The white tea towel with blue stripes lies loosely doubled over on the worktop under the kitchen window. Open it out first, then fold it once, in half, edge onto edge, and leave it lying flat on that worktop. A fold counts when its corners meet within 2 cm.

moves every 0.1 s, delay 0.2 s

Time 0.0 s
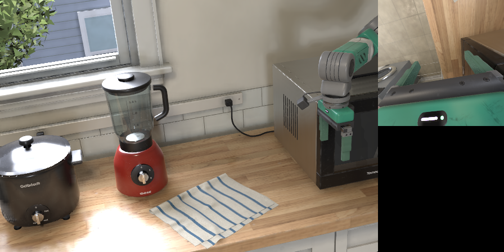C526 R578676557500600500478500598110e628622627

hold
B503500500
B511500500
B523500500
B534499500
B544499500
B552500500
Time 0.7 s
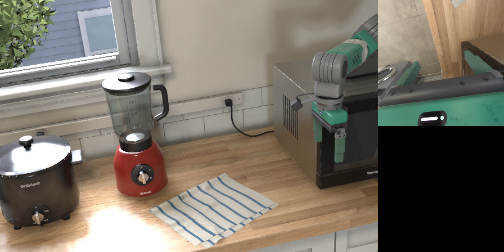C526 R569677555500600500478500598110e620623626

B559499500
B563499500
B566499500
B566499500
B564499500
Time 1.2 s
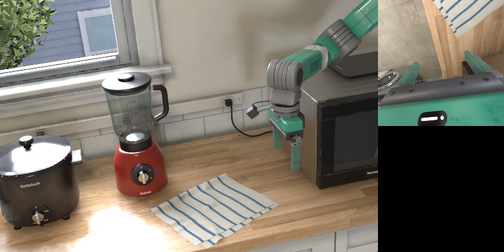C526 R538676548500600500478500597110e588622619

B561499500
B556500500
B548500500
B539499500
B529499500
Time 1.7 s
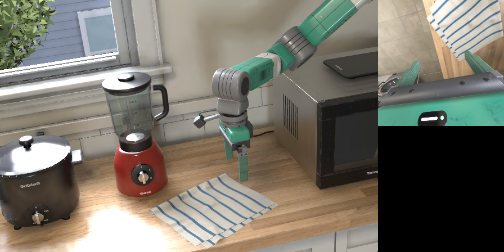C526 R506676542500600500478500598110e557622612

B518500500
hold
hold
hold
hold
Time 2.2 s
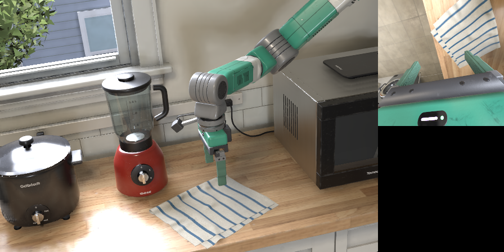C526 R498677540500600500478500598110e549622610

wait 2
R498499499500499501500
R494496498500498503500e500501497
R489492497501496505500e501502493
R483488496502493508500e502502489
R477483495503491511500e502502485
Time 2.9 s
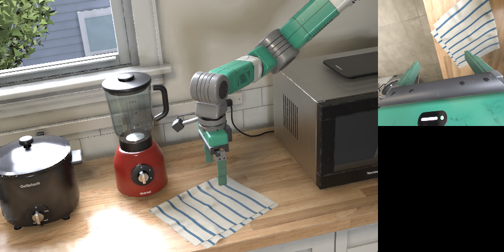C526 R496675540497600500476499597110e549623609

R473478496505490513500e503504482
R471475499507489514500e504505480
R470473503509489514500e506506478
R470471509512490514500e508506476
R473471515515491513500e510507475
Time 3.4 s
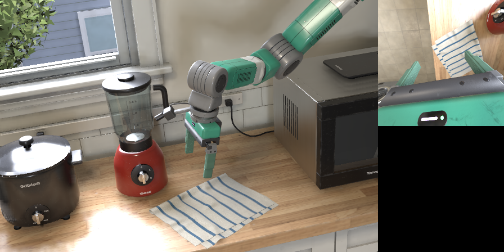C526 R483665538476597505461486591110e551625600

R477472522518492511500e512507474
R484475526519494508500e514508473
R492479520515496503500e514506472
R500484506505497499500e513504472
R505489492496498496500e513501472
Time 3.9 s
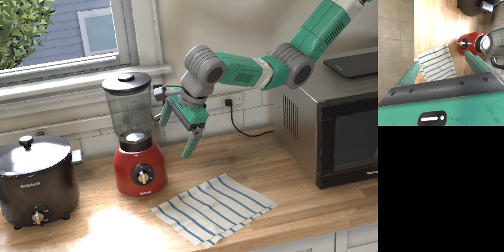C526 R472652546458588523454458578110e556627589

R510495486492498494500e513500472
R512501485491498493500e514501474
R514507487491499492500e515501475
R516510489491499492500e516502478
R517513491492498492500e516502480
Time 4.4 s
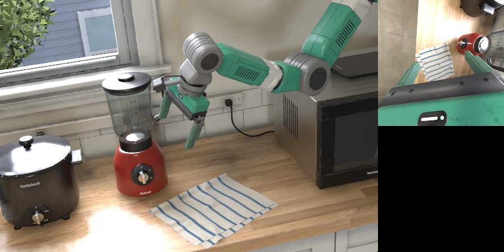C526 R476648543465593515446468578110e565628573

R518516494493498492500e516502483
R518517495494499492500e515502485
R517516496496499493500e514502487
R515515497497499494500e512502489
R513513498497499495500e510501492
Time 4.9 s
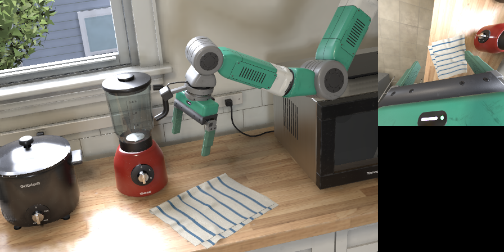C526 R485655539480598501440487579110e573630565

R511511498497499496500e508501494
R507507499499500497500e505500496
R504504499
hold
R500500500500500500500
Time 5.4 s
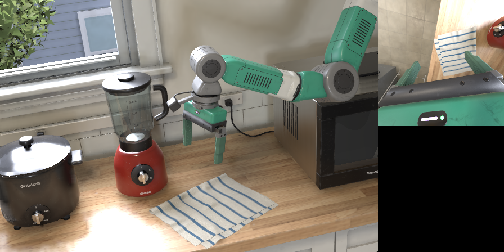C526 R490661539487599497439494579110e577630562

hold
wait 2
R499501502
R495505509500501500500e499499499
R489513518500502500500e498498498
R484521528500503500500e497497498
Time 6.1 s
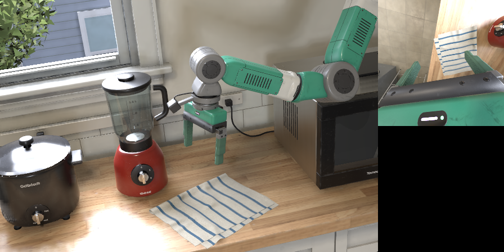C526 R490662540487599498439494579110e577630562

R483530537500504500500e496496499
R485538543501504500500e496495498
R491547546501503498500e496495497
R500554545502502497500e497496497
R509557539502501497500e498496496
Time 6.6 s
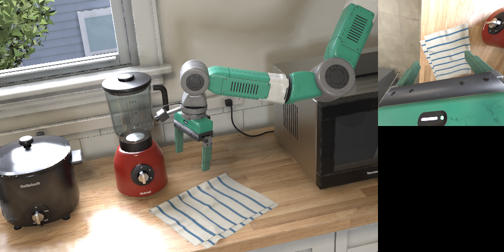C526 R482679559489599499444495583110e574628561

R517558531502499496500e499496496
R522556523501497495500e499496495
R524550514501496495500e500497495
R524541507500496496500e501497496
R519530502500497497500e501498497
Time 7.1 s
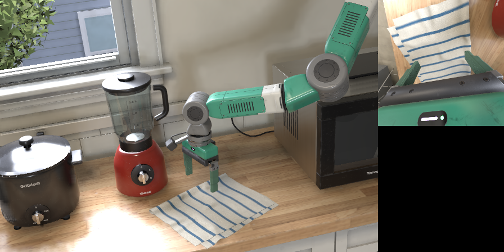C526 R489708574497600500441498581110e573626559

R513519500500498498500e501498497
R506508499e501499498
R502502500
hold
hold
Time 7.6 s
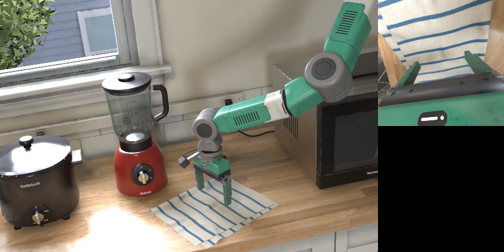C526 R495717575500600500439500579110e573625558

R500506499500499500500
R500513497
R501516498
R500514498
R500509499
hold
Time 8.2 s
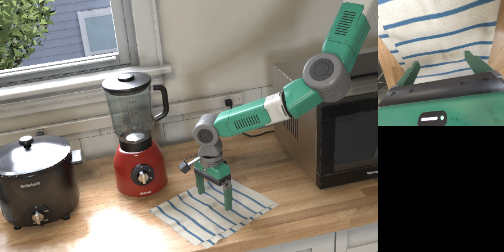C526 R496722574500600500438500578110e572626561

hold
R500500500
hold
R500501500
R500503500
R500505500
R500505500
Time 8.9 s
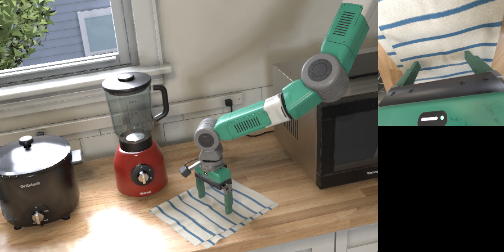C526 R495724574500600500438500578110e572627562

R500504500
R500502500
R500502500
R500502499499500500500
R500503500
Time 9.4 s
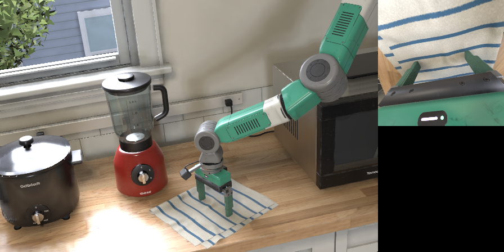C526 R495726574500600500438500578110e571627563

R500504500
R501500500
hold
hold
hold
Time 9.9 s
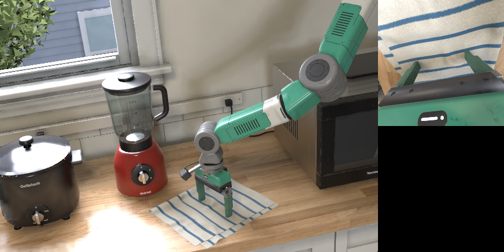C526 R495726574500600500438500578110e571627563

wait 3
R502501500501501500500
R508501500501503500500
R515501500500505500500
R520501500500510500500
R521501500500514500500
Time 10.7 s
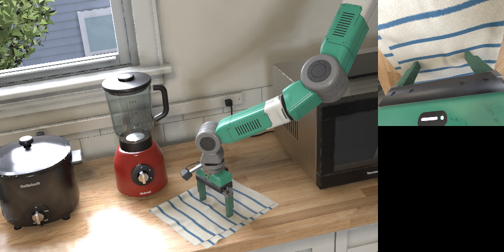C526 R497726574500600500440500580110e575628561

R520501500500516500500
R518501500500516500500
R519501500500516499500e513498488
R521501500500516499500
R521501499500513500500
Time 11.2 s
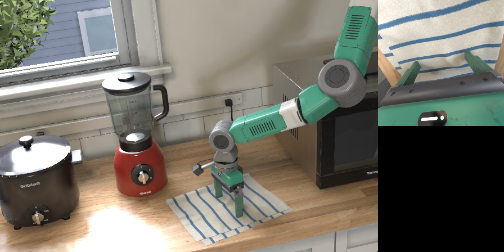C526 R507726574499600500462500593110e584629556

R519500499500508500500
R512495500500504499500
R505488500500500499490
R502478499500494500460
R505472497500488500460
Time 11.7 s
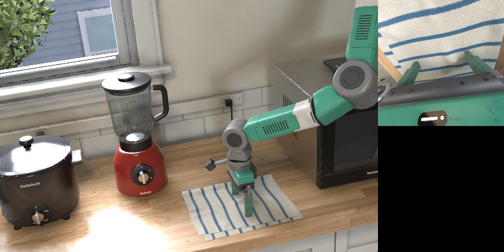C526 R516726574500600500478500597110e590629552

R515473493500484500460e522496487
R526480488500483500468
R535490484500482500500
R537498484501482499500
R539502483501482499500
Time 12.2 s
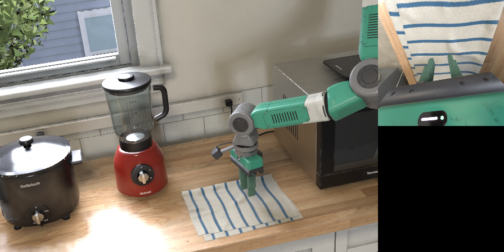C526 R524713571499600500455500589030e605628546

R538504483500482500500
R537508484500482500500
R534512486500482499500
R523515490500485499500
R512517495500489500500
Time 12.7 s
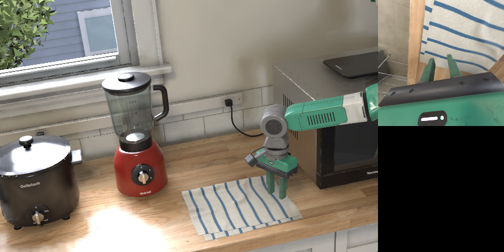C526 R544715563499600500428499570030e626630548

R504512498
hold
hold
hold
hold
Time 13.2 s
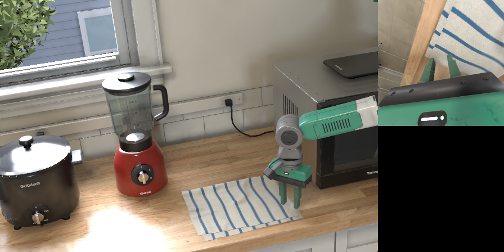C526 R549721561500600500420500560030e629631550

R499502499500499500500
R499504499
R498506500
R499506499
R499505499
R499505499500499500500
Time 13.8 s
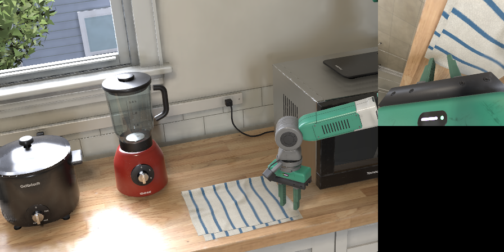C526 R548723561500600500419500559030e628632551

R498505500
R498505500
R498503500500499500500
R498502500
R499502499
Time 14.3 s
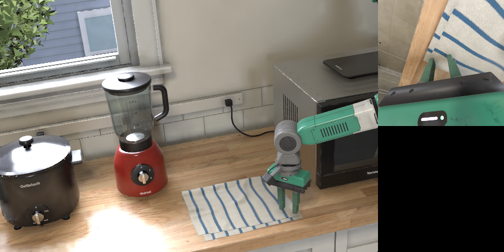C526 R547725561500600500419500558030e627633552

R500503499
R500503500e497498498
R500504500
R500504500
R500500500
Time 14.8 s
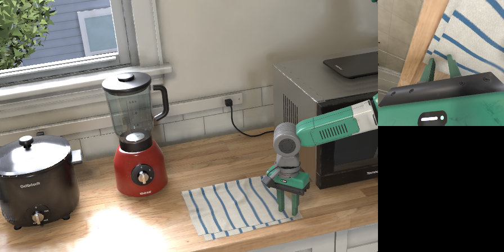C526 R547726560500600500418500558031e626633552

R500500500500500500497
R500500500500500500490
hold
R500500500500500500509
hold
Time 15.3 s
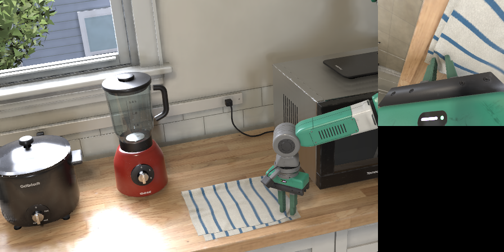C526 R547726560500600500418500558021e625633552

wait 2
R501501500
R501501500500500500490
R501500500500500500490
R500500500500500500490
R500501500500500500490
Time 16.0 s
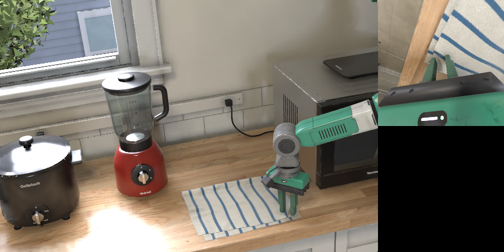C526 R547726560500600500418500558020e626633552

R500501500500500500494
R500500501500500500495
hold
hold
hold
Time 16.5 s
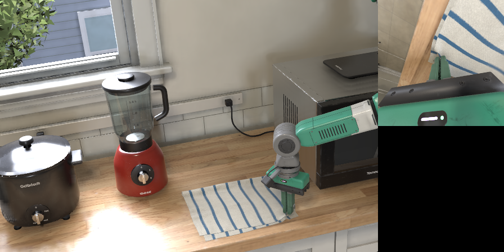C526 R547726561500600500418500558002e626633552

hold
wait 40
R500499500
R497491502
R494483504
R489484508
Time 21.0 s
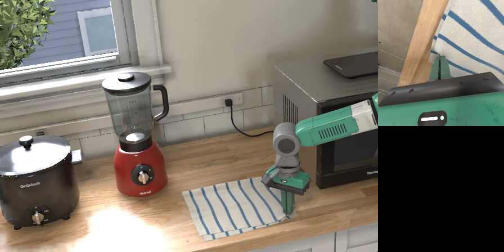C526 R547726561500600500418500558002e626633552

R487490511
R489495509
hold
hold
hold
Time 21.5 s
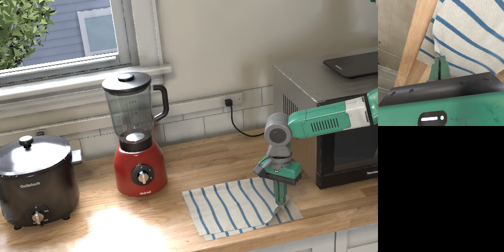C526 R542720564500600500418500558002e622633551

R490497507
R479494515
R468495525
R463497528
R459498532
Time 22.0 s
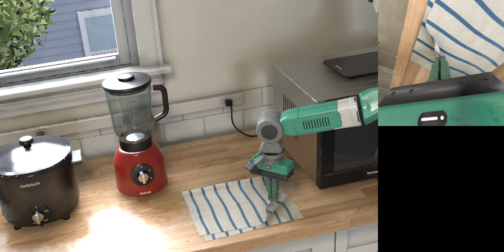C526 R534718569500600500418500558002e615635554

R458499532500501501500e456504517
R459500532500504501500e455499514
R458500531500508501500
R459499532500513500500
R460499530500517500500
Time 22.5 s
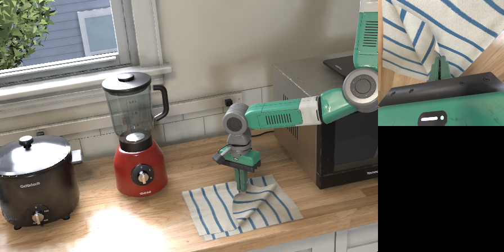C526 R512718585500600500422500562002e592636562

R460499531500519501500
R462499532500518501500
R467499536500518501500e458483523
R473499540501519501500
R484500544501519500500
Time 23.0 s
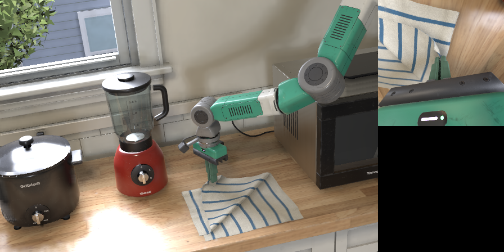C526 R492718602500600500445501584002e567629572

R494500548500519500500
R503499548500518501500
R510500547500518501500e492499517
R516501545500518500500
R519500545500519500500
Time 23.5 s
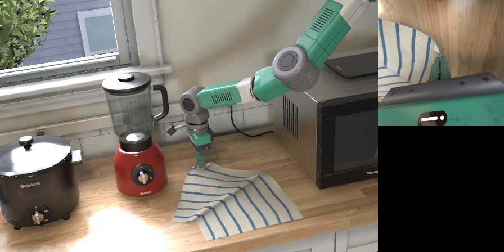C526 R489718626500600500476500597002e557626584

R525501544501519500500
R527502541501518500500
R530506538500518500500e501504511
R532509536500518500500
R534512532500518499500
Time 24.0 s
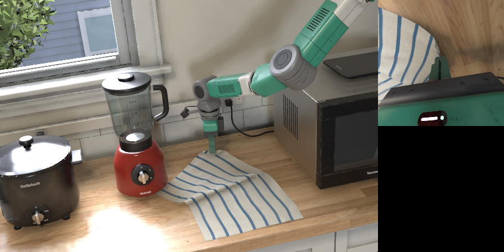C526 R500719648500600500510500600002e557628591

R536513529500518499500
R538512526500518500500
R539510521501517500500e507506502
R533506514501514500500
R524503507500510500500
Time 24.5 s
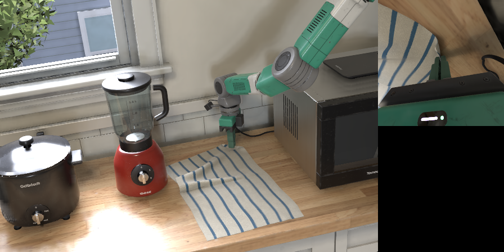C526 R519725664500600500541500591002e560632595

R513501503500505499500
hold
R500500500500500500500
hold
hold
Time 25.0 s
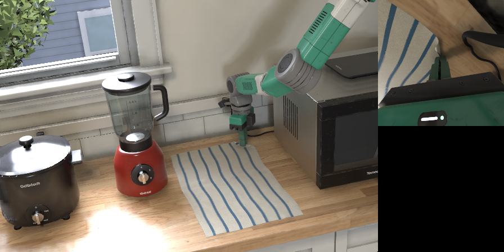C526 R525726666500600500550500587002e561633595

R500500501500501500511
R501500503500502500500
R501500505500503500500
R502500506500504500500
R502499506500505500500
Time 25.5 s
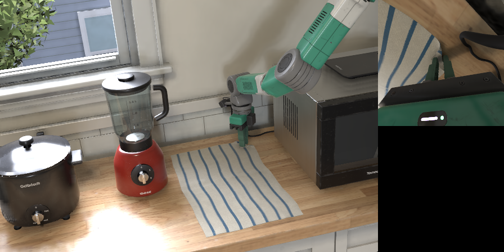C526 R526726667500600500552500585013e561633596

R502499507500506500500
R502499508500506500500
R502497507500505500512
R501487503
R499475498
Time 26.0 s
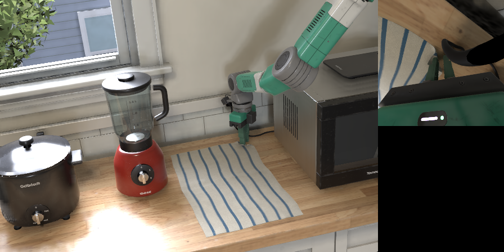C526 R527725671500600500560500580023e559632598

R496467491e492490481
R494467485
R493474483
R496483486
R497492492
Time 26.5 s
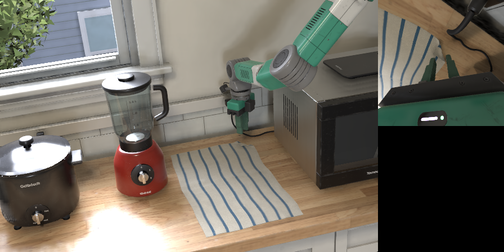C526 R525710666500600500560500580025e557628589

R499497497
hold
R500500500
hold
hold
R501507501500498500533
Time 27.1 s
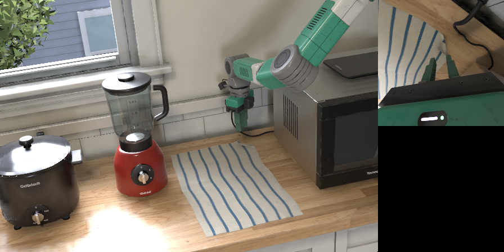C526 R524708664500600500560500580025e557627587

R501515503500496500500
R503521504500494500500
R502524503500493500500
R502527502500494500500
R501526501500495500500e505506510
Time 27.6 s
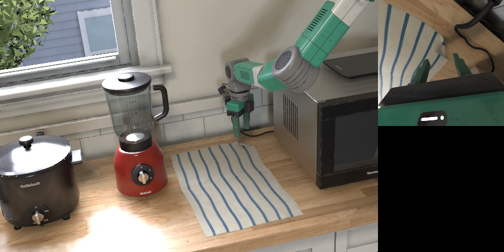C526 R525715665500600500555500584058e559631590

R501521500e503504507
R500516500500499501491e502503506
R500509501
R500502502500500500477
R501499503
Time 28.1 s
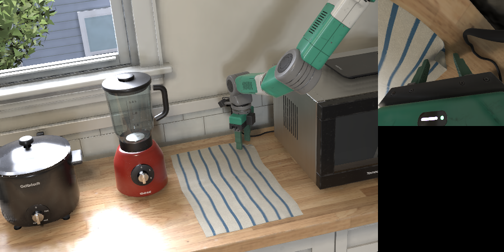C526 R526726665500600500550500587050e561633595

R502500503500500500482
R502500503
R502500503500500500491
R502500504501500500491
R503500504500500500495
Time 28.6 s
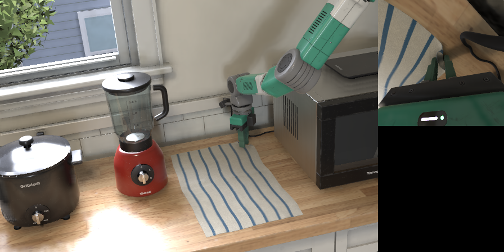C526 R526726667500600500550500587009e561633596

R502499502500500500500
hold
R500499500
R500498500
R498492497
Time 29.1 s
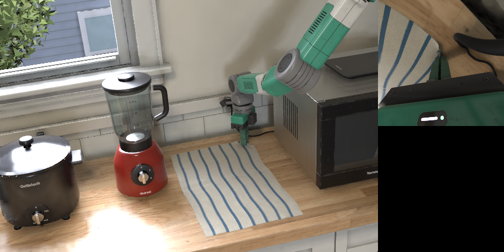C526 R527726668500600500550500587003e561633596

R496487494
R494487491
R493490489
R495495492
R498498496
